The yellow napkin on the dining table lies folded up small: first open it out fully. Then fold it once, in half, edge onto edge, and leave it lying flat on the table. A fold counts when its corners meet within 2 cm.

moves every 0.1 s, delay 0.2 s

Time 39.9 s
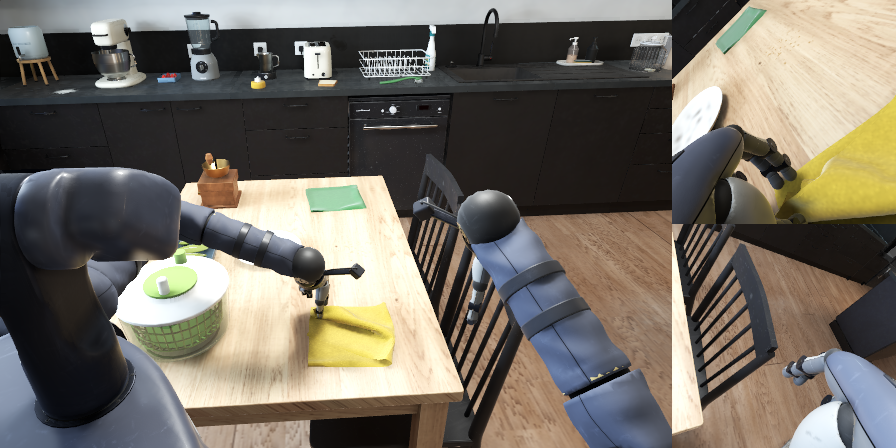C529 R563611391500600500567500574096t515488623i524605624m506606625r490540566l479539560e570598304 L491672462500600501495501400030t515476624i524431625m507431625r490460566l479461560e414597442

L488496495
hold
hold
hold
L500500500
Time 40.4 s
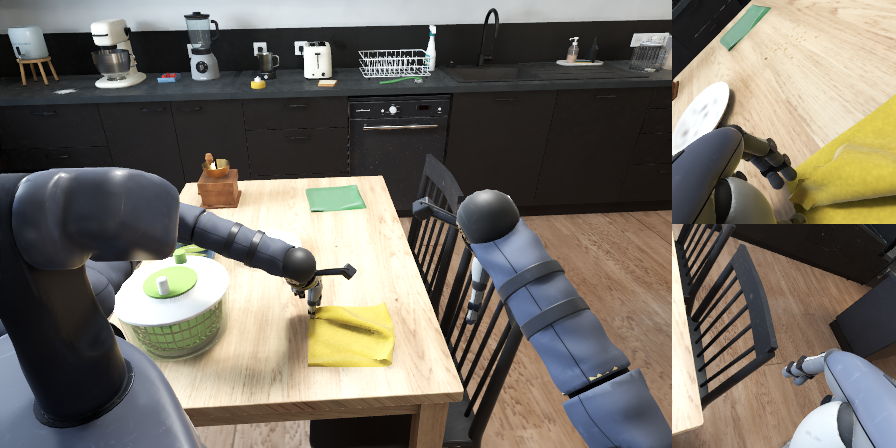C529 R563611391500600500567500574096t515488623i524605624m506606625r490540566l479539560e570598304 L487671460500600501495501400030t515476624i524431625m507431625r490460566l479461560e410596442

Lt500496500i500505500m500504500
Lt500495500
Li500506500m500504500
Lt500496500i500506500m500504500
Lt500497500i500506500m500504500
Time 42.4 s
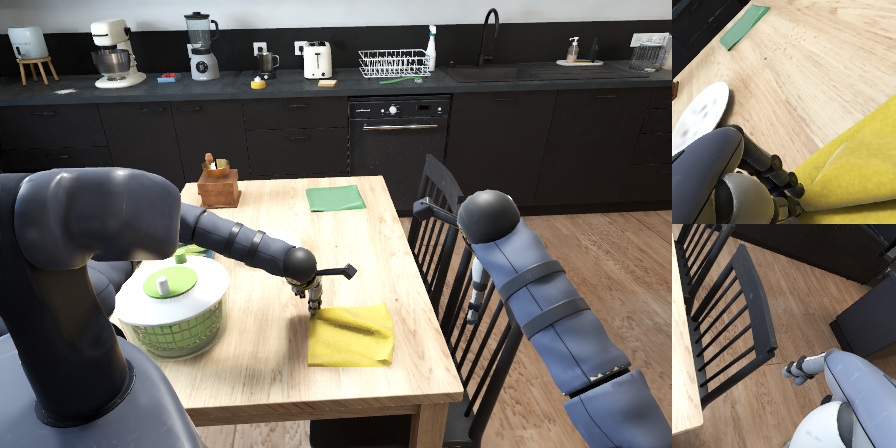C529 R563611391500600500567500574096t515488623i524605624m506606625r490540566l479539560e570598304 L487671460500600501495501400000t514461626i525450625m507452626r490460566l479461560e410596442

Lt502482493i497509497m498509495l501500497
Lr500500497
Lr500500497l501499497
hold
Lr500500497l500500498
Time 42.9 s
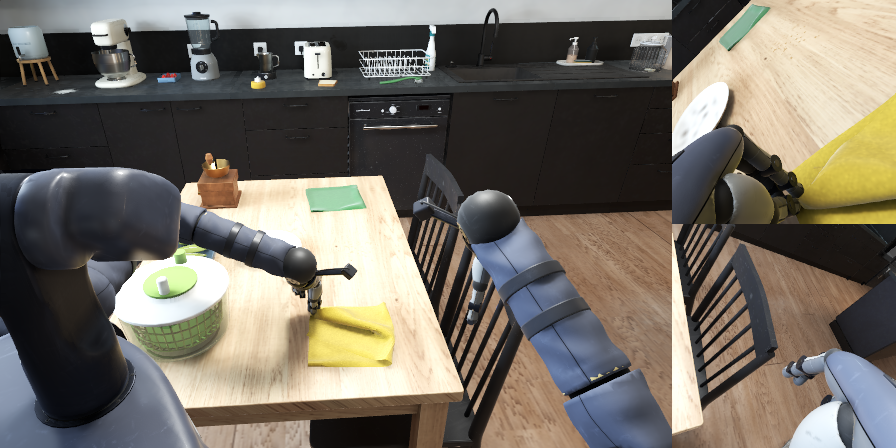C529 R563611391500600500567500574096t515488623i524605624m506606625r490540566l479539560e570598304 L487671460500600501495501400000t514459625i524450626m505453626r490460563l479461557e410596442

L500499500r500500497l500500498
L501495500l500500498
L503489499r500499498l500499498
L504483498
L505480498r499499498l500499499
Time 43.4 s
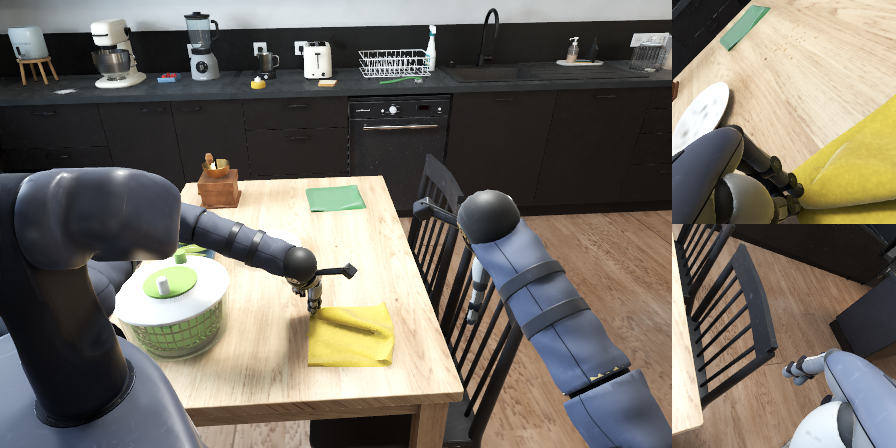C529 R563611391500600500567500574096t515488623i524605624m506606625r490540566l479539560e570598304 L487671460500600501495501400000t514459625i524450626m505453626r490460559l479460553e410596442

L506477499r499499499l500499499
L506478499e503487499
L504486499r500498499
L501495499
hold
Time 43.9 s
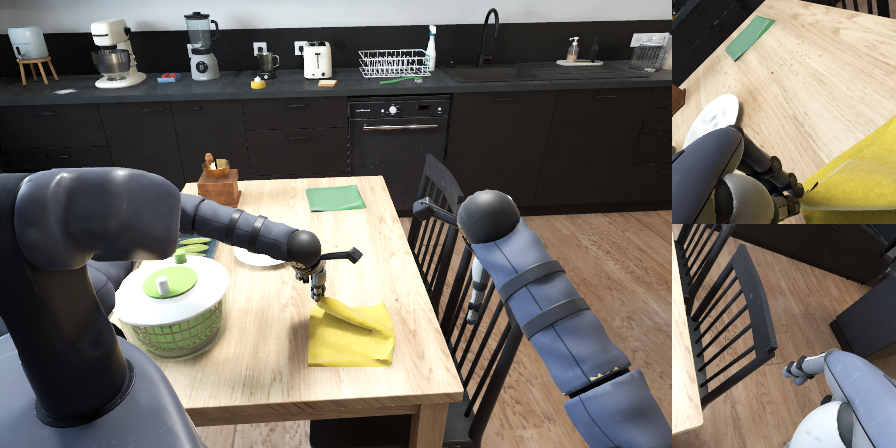C529 R563611391500600500567500574096t515488623i524605624m506606625r490540566l479539560e570598304 L490661459500600501495501400000t514459625i524450626m505453626r490459557l478459551e411591442

hold
hold
L506485496
L512471492
L515464490
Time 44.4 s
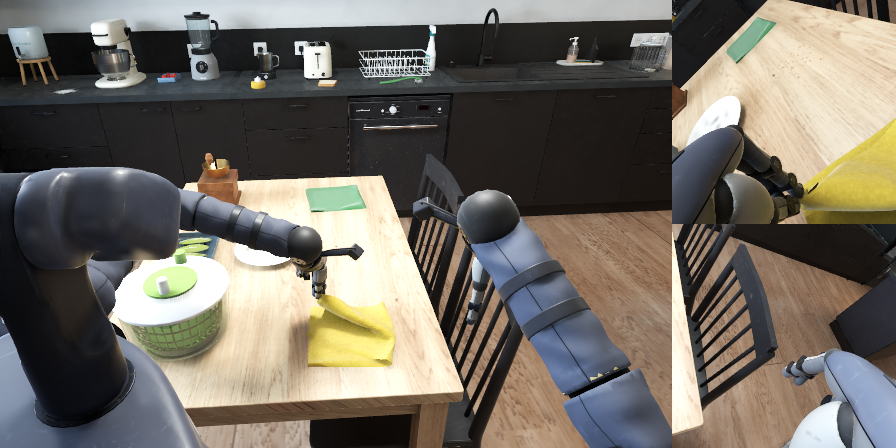C529 R563611391500600500567500574096t515488623i524605624m506606625r490540566l479539560e570598304 L491659459500600501495501400000t514459625i524450626m505453626r490457556l478459551e411590441

L515465490
L515464490e513481495
L514465490e513479494
L514465491
L514467491
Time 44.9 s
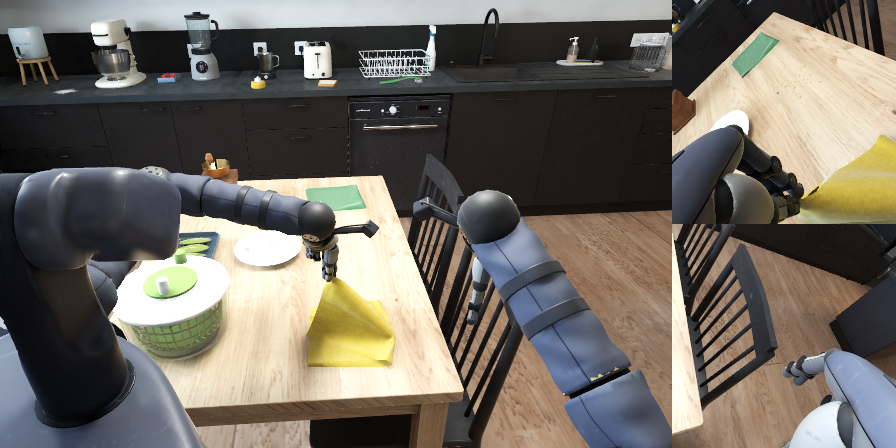C529 R563611391500600500567500574096t515488623i524605624m506606625r490540566l479539560e570598304 L498641454500600501495501400000t514459625i524450626m505453626r490457556l478459551e417583440

L509480494
L503493498
hold
hold
hold
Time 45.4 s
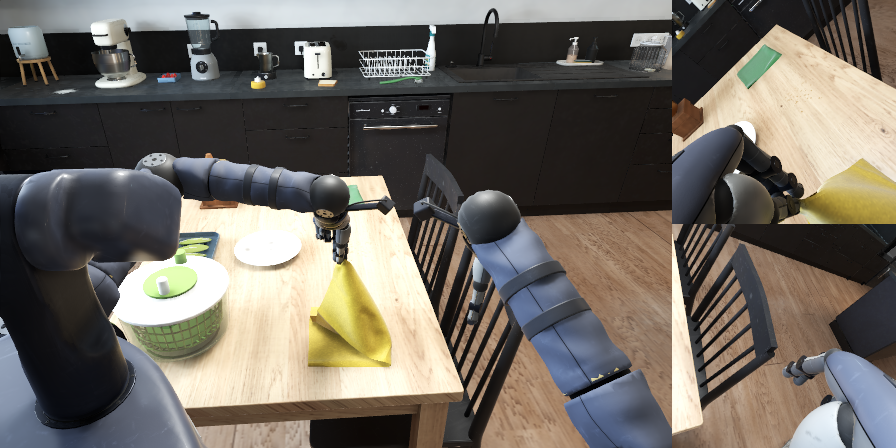C529 R563611391500600500567500574096t515488623i524605624m506606625r490540566l479539560e570598304 L503629451499600501495501400000t514459625i524450626m505453626r490457556l478459551e422577438

hold
hold
hold
hold
R492504493499498499500t500502501i500497501m500498500 L505487494501499498500
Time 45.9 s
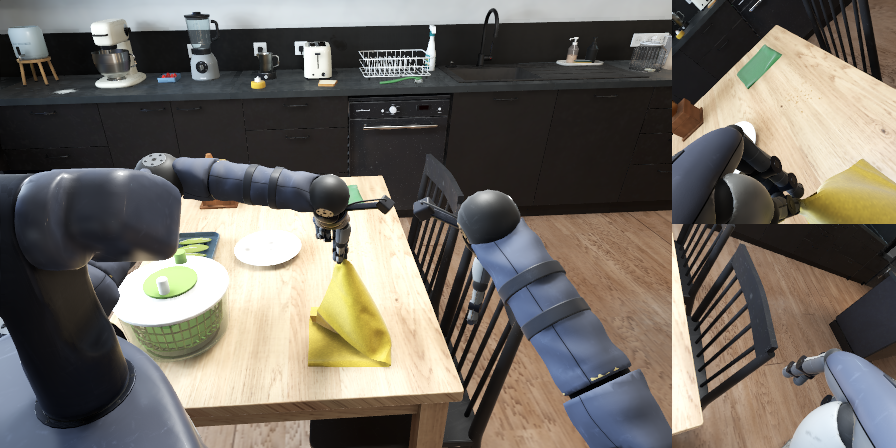C529 R563611391500600500567500574096t515488623i524605624m506606625r490540566l479539560e570598304 L503629451500600501495501400000t514459625i524450626m505453626r490457556l478459551e422577438

R483507486499495498500t500510501i500487501m500490500 L511475488503498496500
R479509483499494497500t500511501i500485501m500488500 L514469484504498496500
R479510484499494497500t500514501i500489500m500488500 L515470483504498496500
R479513487498494497500t500512500i500490500m500488500 L515471483504498496500e515483490
R479514489498493498500t500512500i500489500m500488500 L515473483505497496500e515483489
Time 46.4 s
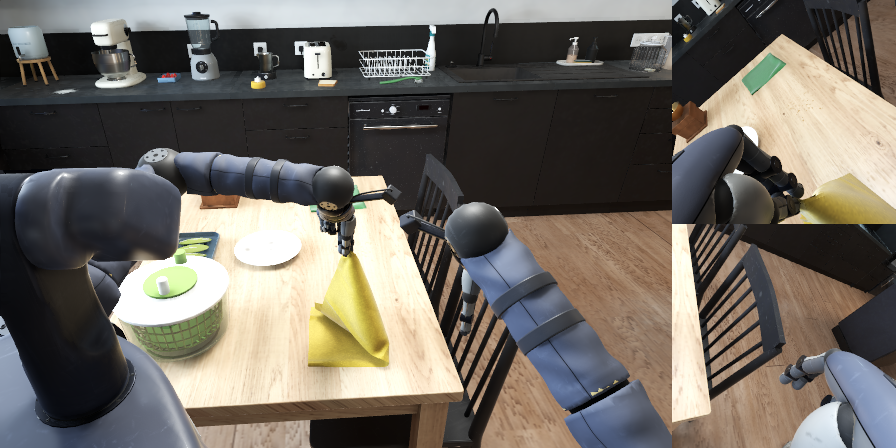C529 R557614386503600499563499578084t515496624i524593626m506598625r490540566l479539560e571599300 L507620447504600504497505400000t514459625i524450626m505453626r490457556l478459551e425573436

R478515490498492497500t500512500i500489500m500488500 L515473482505497494500e515485489
R477516491497490497500t500512500i500489500m500488500 L515473481506498493500e514486489
R475518494497489497500t500510500i500495500m500488500 L515474480507498493500
R474519497497489496500t500508500i500494500m500495500 L515475480507498494500
R474520499497489496500t500502500m500496500 L516476479506498494500e514479481
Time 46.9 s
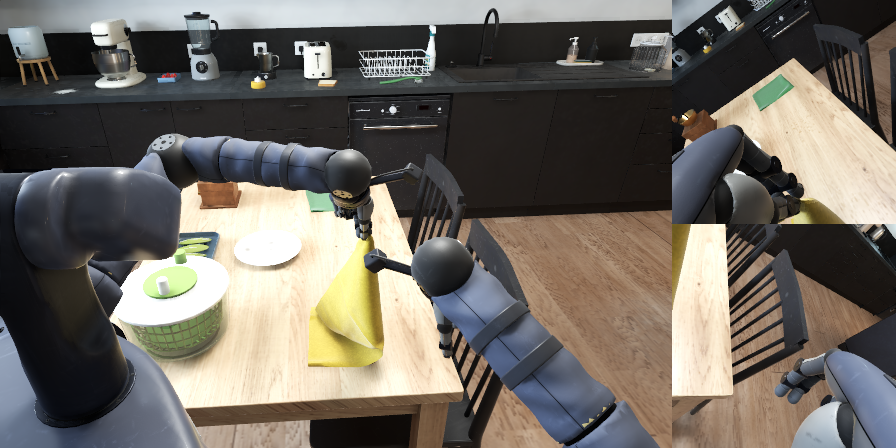C529 R546622380509600496551498586049t515514625i524578626m506579625r490540566l479539560e572602298 L516605438513598514502514401000t514459625i524450626m505453626r490457556l478459551e433565431

R475520500497490497500t500499500i500499500m500499500 L515478480506498493500e512476480
R484513500498494498500t500504499i500497499m500496499r500500499l500500499 L508486487e507486487
Rt500502500i500499500m500499500r500500499
Rt500504499i500497499m500498499 L500500501
Rt500499500i500501500m500501500r500500501
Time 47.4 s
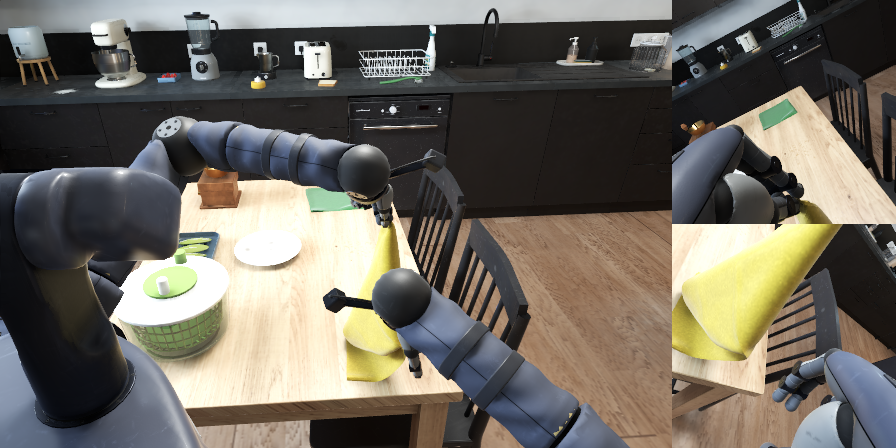C529 R534631379516599494535500594037t515520625i524573626m506572625r490540566l479539560e570606302 L524594429522594525508524403000t514459625i524450626m505453626r490457556l478459551e440556422

Rt500499500i500501500r500500501l500500501
hold
hold
hold
hold
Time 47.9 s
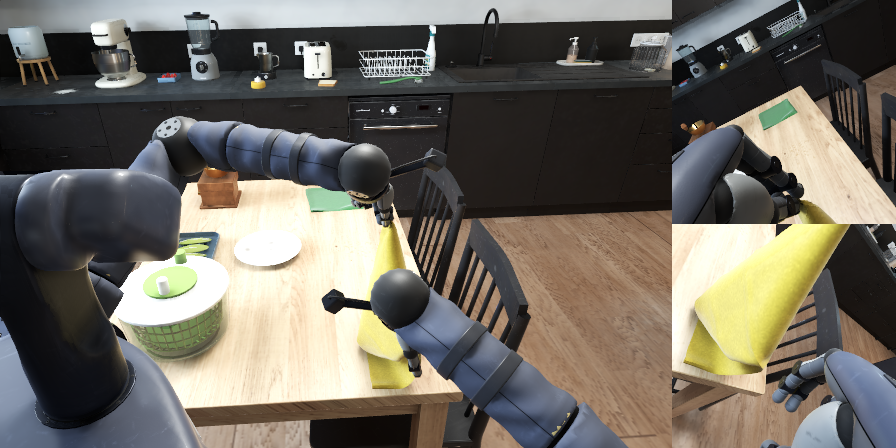C529 R534631379516598494535500594034t515522624i524572625m506571625r490540566l479539560e570606302 L524594429522594525508524403000t514459625i524450626m505453626r490457556l478459551e440556422

hold
hold
hold
hold
hold
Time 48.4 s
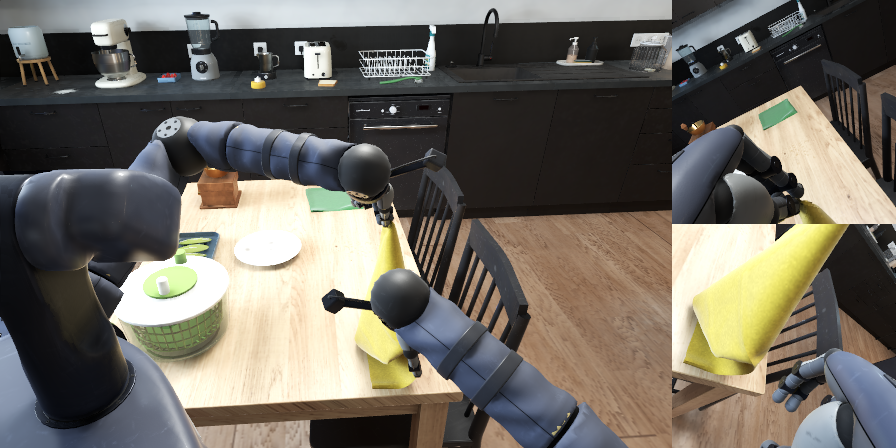C529 R534631379516598494535500594034t515522624i524572625m506571625r490540567l479539560e570606302 L524594429522594525508524403000t514459625i524450626m505453626r490457556l478459551e440556422

hold
hold
L501485499504500496500
L501471498507500493500
L501465497509500492500
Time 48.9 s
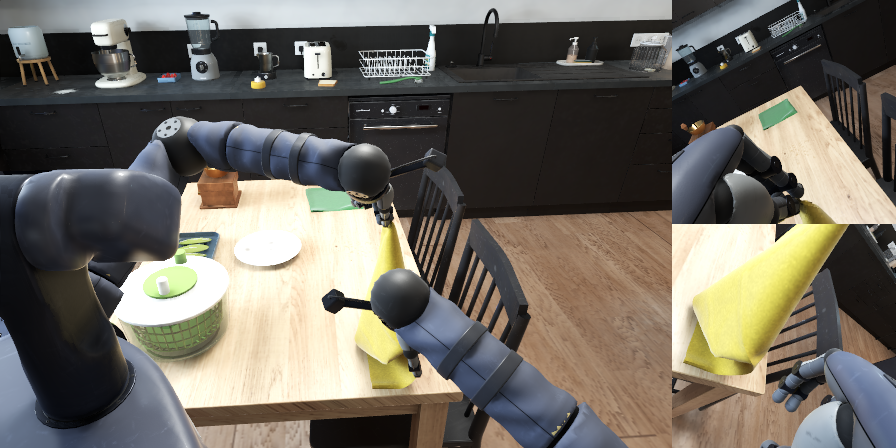C529 R534631379516598494535500594034t515522624i524572625m506571625r490540567l479539560e570606302 L524594429522594525508524403000t514459625i524450626m505453626r490457556l478459551e440556422

L501468497508500493500e496486492
L501480498505500495500
hold
hold
hold
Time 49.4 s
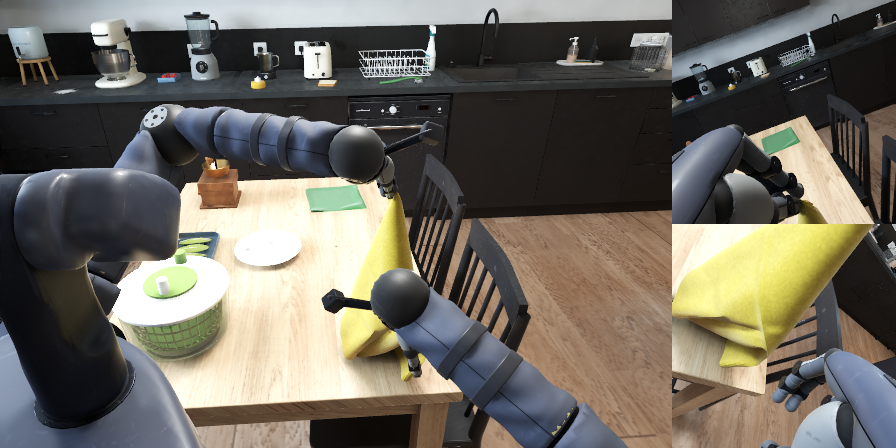C529 R534631379516598494535500594034t515522624i524572625m506571625r490540567l479539560e570606302 L525579428533587537511535407000t514459625i524450626m505453626r490457556l478459551e438550419

hold
hold
hold
hold
hold
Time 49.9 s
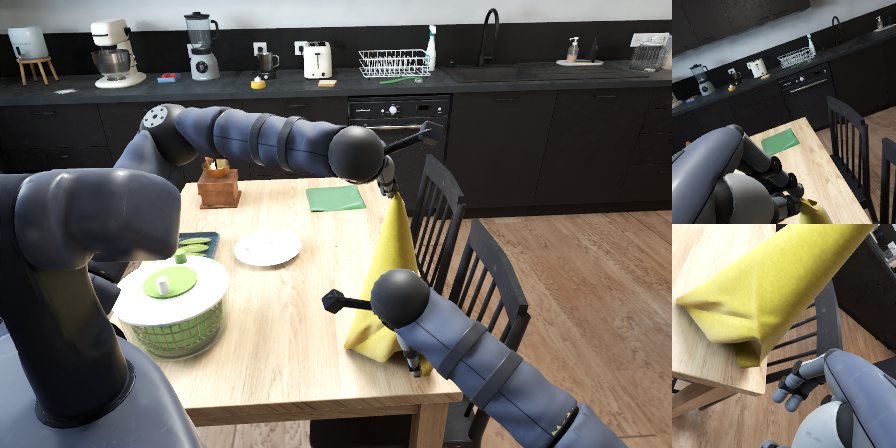C529 R534631379516598494535500594034t515522624i524572625m506571625r490540567l479539560e570606302 L525579428533587537511535407000t514459625i524450626m505453626r490457556l478459551e438550419

hold
hold
hold
hold
hold
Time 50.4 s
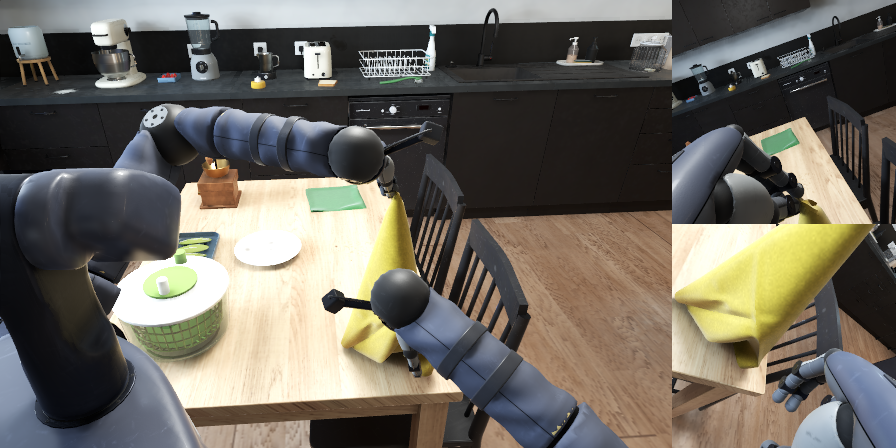C529 R534631379516598494535500594034t515522624i524572625m506571625r490540567l479539560e570606302 L525579428533587537511535407000t514459625i524450626m505453626r490457556l478459551e438550419

hold
hold
hold
hold
hold
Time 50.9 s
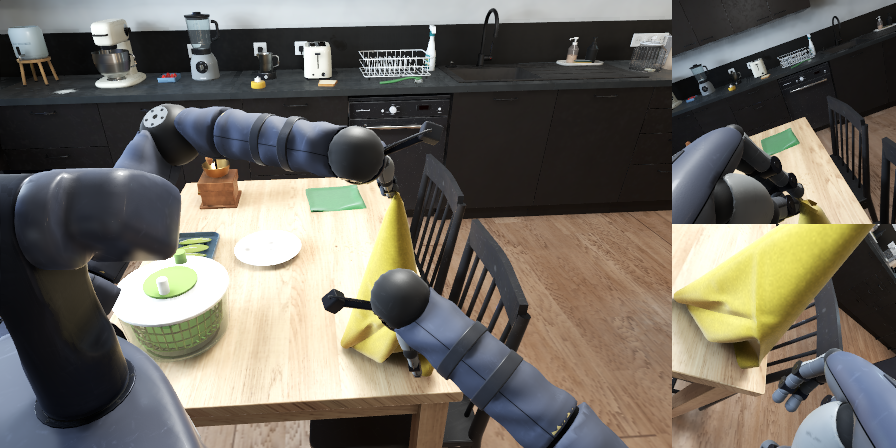C529 R534631379516598494535500594034t515522624i524572625m506571625r490540567l479539560e570606302 L525579428533587537511535407000t514459625i524450626m505453626r490457556l478459551e438550419

hold
hold
hold
hold
hold
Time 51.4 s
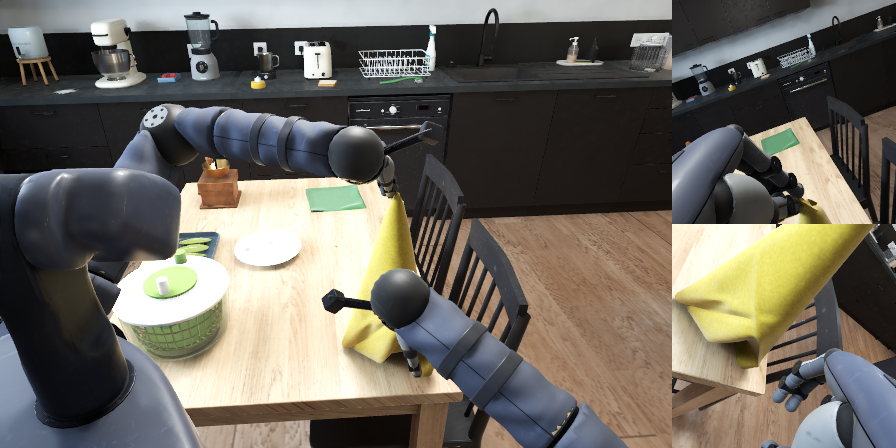C529 R534631379516598494535500594034t515522624i524572625m506571625r490540567l479539560e570606302 L525579428533587537511535407000t514459625i524450626m505453626r490457556l478459551e438550419

hold
hold
hold
hold
L499497500501501500500
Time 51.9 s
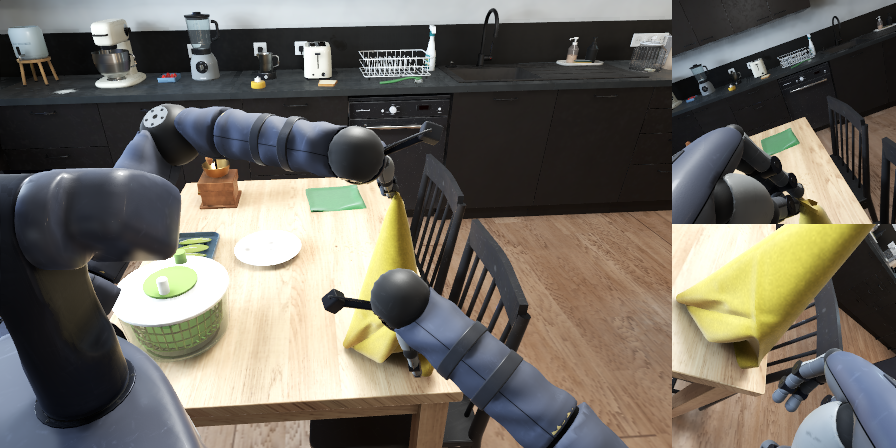C529 R534631379516598494535500594034t515522624i524572625m506571625r490540567l479539560e570606302 L525579428533587537511535407000t514459625i524450626m505453626r490457556l478459551e438550419

L494483500504505501500
L489467500508510502500
L486460500511513502500e472485500
L485462500511514502500e470487501
L486467501511514502500e470491503
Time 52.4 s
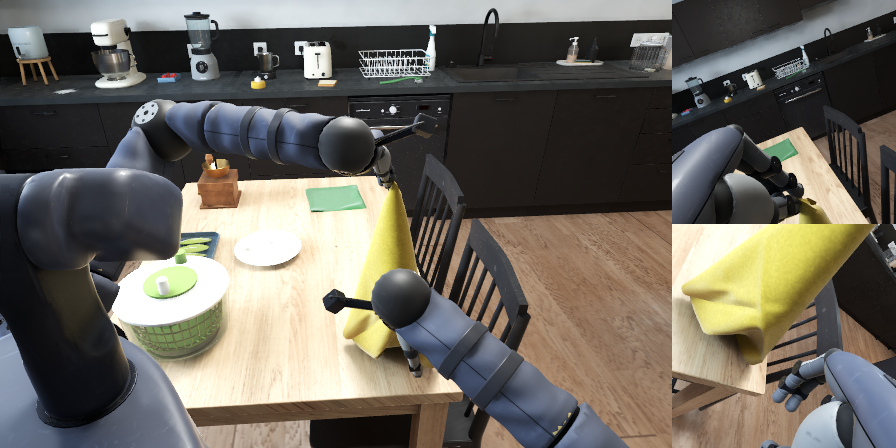C529 R534631379516598494535500594034t515522624i524572625m506571625r490540567l479539560e570606302 L524574429534586539506539408000t514459625i524450626m505453626r490457556l478459551e433548419

L488471501510514502500
L488474501508515501500
L488476501506516500500
L488479502505516499500
L489479502505517499500
